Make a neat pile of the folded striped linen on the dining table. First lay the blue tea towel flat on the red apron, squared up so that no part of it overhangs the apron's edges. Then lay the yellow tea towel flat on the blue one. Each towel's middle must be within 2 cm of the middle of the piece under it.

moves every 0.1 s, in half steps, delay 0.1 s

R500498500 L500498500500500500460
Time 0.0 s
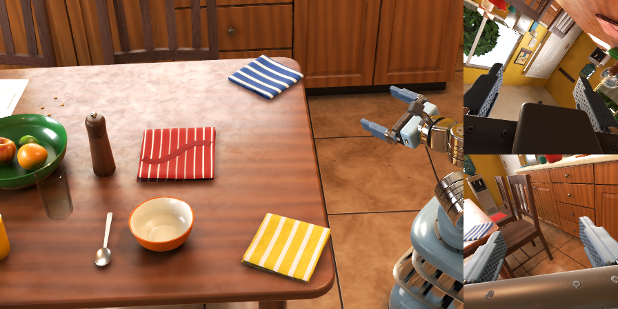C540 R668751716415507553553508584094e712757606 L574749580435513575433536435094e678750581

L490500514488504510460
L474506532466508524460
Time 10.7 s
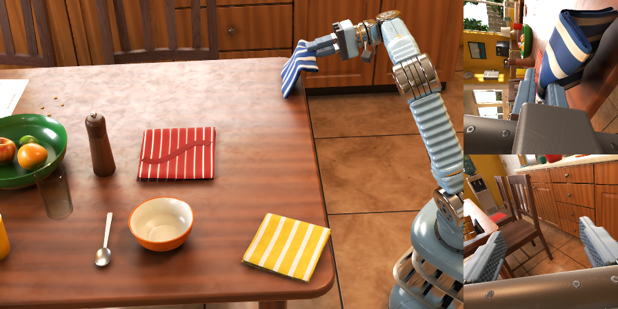C540 R668752716415507553553508584094e712757606 L538769676404521482521598500016e600749606

L414456440
L410470436500500500500
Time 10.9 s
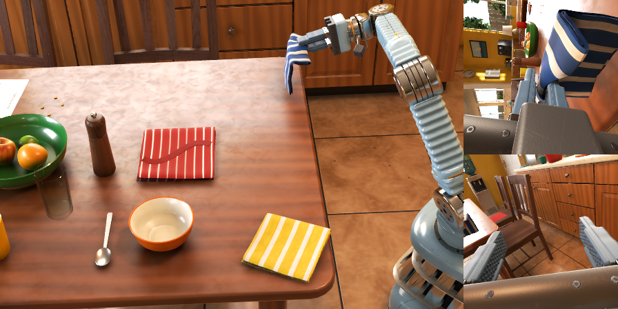C540 R668752716415507553553508584094e712757606 L530763670404520482521598499016e600748601

L410482436
L410488434e482502462
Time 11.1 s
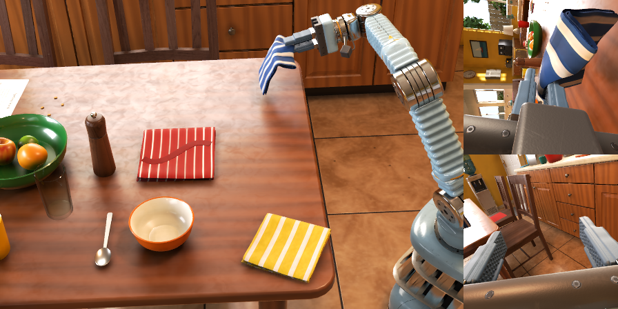C540 R668752716415507553553508584094e712757606 L521761664404521482521598500016e599747596

L408492434500498500500
L410494434
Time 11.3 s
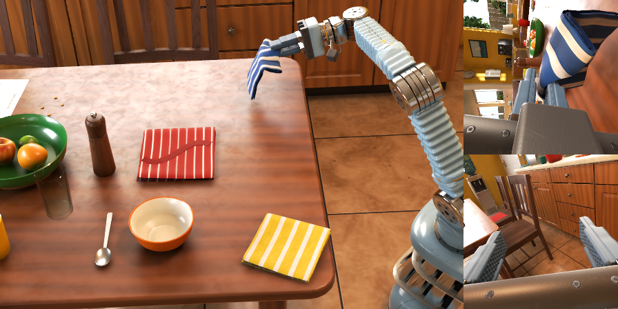C540 R668752716415507553553508584094e712757606 L511760657404521482521598499016e596748593

L410494436
L410494434
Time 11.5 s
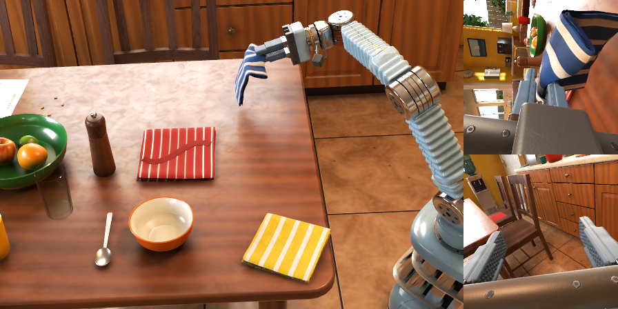C540 R668752716415507553553508584094e712757606 L502760650404521481522598499016e595748590

L412496434
L412496434500498502500
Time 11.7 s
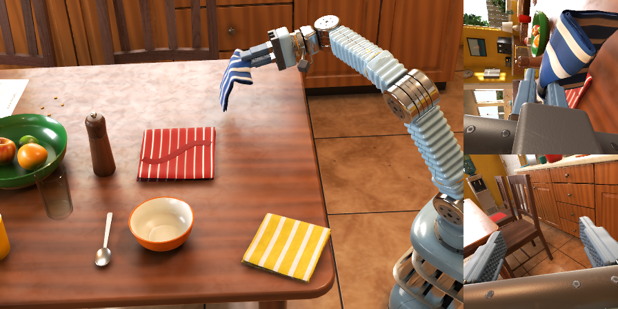C540 R668752716415507553553508584094e712757606 L492760644404521481522598499016e593749588

L412498434
L414498436
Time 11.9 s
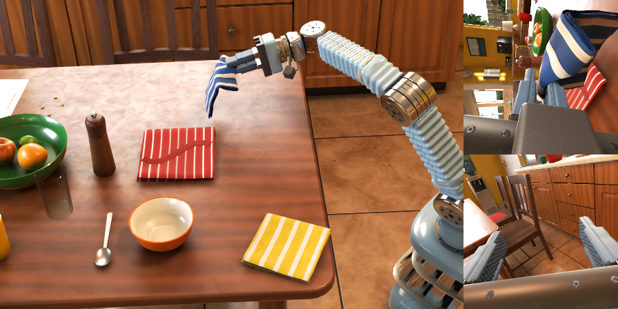C540 R668752716415507553553508584094e712757606 L483760637404521480521598500016e591751588

L418498436
L418498436
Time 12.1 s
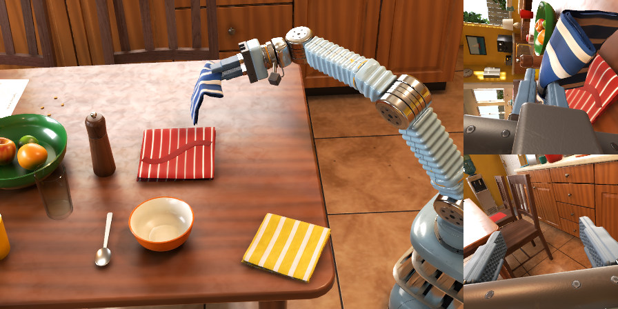C540 R668752716415507553553508584094e712757606 L474760630404521480521598500016e588752587

L420500438502498500500
L420498438
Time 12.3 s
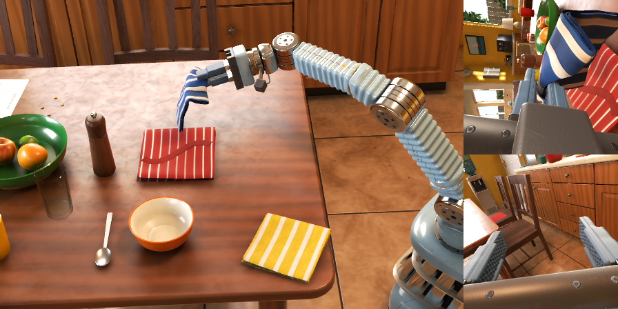C540 R668752716415507553553508584094e712757606 L466760623404521480521598500016e585755587

L422498440
L422498440
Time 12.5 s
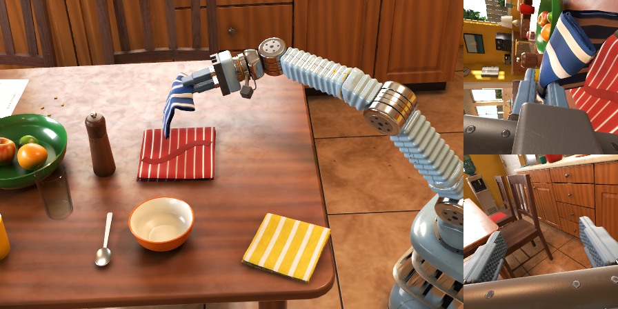C540 R668752716415507553553508584094e712757606 L457760617404521479522598501016e580758588

L424500442500498502500
L430500448
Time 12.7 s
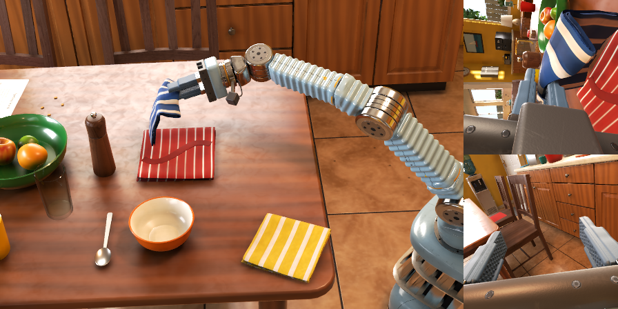C540 R668752716415507553553508584094e712757606 L449760611405521479522598501016e575763589

L442498458
L462496472
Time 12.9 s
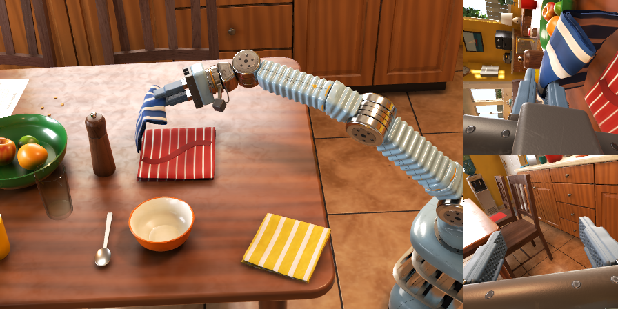C540 R668752716415507553553508584094e712757606 L442761605405521478521598501016e569769591

L484498488
hold
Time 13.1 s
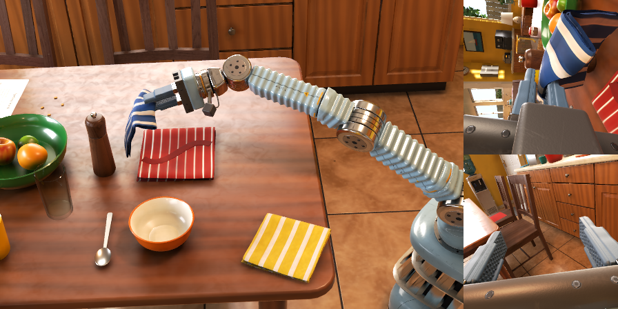C540 R668751716415507553553508584094e712757606 L439761603405521478521598501016e567772591

hold
hold
